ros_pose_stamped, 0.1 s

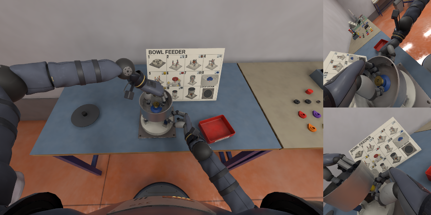R 467 -40 106, 46 83 -31, 88 -48 0, 15, tips 15 31 124, 23 60 125, 6 61 125, -10 43 56, -22 42 50. L 503 26 167, 0 1 -100, -6 100 1, 32, tips 15 -23 124, 24 -70 125, 6 -70 125, -10 -40 65, -22 -39 58. Base. Head 0 55. Camera 122 0 680, 57 0 -82, 0 -100 0
right_pose: {position: {x: 0.4675, y: -0.0396, z: 0.1062}, orientation: {x: -0.696, y: -0.411, z: -0.506, w: 0.301}}
right_gripper: {position: 0.0145}
right_thumb: {thumb_x: 0.0149, thumb_y: 0.0313, thumb_z: 0.1240}
right_index: {index_x: 0.0234, index_y: 0.0602, index_z: 0.1252}
right_middle: {middle_x: 0.0058, middle_y: 0.0614, middle_z: 0.1253}
right_ring: {ring_x: -0.0098, ring_y: 0.0430, ring_z: 0.0555}
right_little: {little_x: -0.0224, little_y: 0.0423, little_z: 0.0505}
left_pose: {position: {x: 0.5027, y: 0.0261, z: 0.1666}, orientation: {x: -0.029, y: 1.000, z: 0.003, w: 0.000}}
left_gripper: {position: 0.0322}
left_thumb: {thumb_x: 0.0153, thumb_y: -0.0231, thumb_z: 0.1242}
left_index: {index_x: 0.0241, index_y: -0.0702, index_z: 0.1254}
left_middle: {middle_x: 0.0062, middle_y: -0.0705, middle_z: 0.1250}
left_ring: {ring_x: -0.0100, ring_y: -0.0402, ring_z: 0.0648}
left_little: {little_x: -0.0215, little_y: -0.0394, little_z: 0.0582}
base: {forward: 0.0000, left: 0.0000, turn_left: 0.000}
head: {pan: -0.001, tilt: 0.959}

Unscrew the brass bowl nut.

right_pose: {position: {x: 0.4680, y: -0.0391, z: 0.1053}, orientation: {x: -0.697, y: -0.411, z: -0.504, w: 0.301}}
right_gripper: {position: 0.0000}
right_thumb: {thumb_x: 0.0158, thumb_y: 0.0432, thumb_z: 0.1206}
right_index: {index_x: 0.0221, index_y: 0.0562, index_z: 0.1235}
right_middle: {middle_x: 0.0058, middle_y: 0.0534, middle_z: 0.1211}
right_ring: {ring_x: -0.0099, ring_y: 0.0430, ring_z: 0.0556}
right_little: {little_x: -0.0221, little_y: 0.0423, little_z: 0.0505}
left_pose: {position: {x: 0.5029, y: 0.0263, z: 0.1658}, orientation: {x: 0.165, y: 0.986, z: 0.002, w: 0.001}}
left_gripper: {position: 0.0321}
left_thumb: {thumb_x: 0.0155, thumb_y: -0.0233, thumb_z: 0.1243}
left_index: {index_x: 0.0241, index_y: -0.0699, index_z: 0.1253}
left_middle: {middle_x: 0.0063, middle_y: -0.0702, middle_z: 0.1250}
left_ring: {ring_x: -0.0101, ring_y: -0.0402, ring_z: 0.0658}
left_little: {little_x: -0.0214, little_y: -0.0395, little_z: 0.0591}
base: {forward: 0.0000, left: 0.0000, turn_left: -0.001}
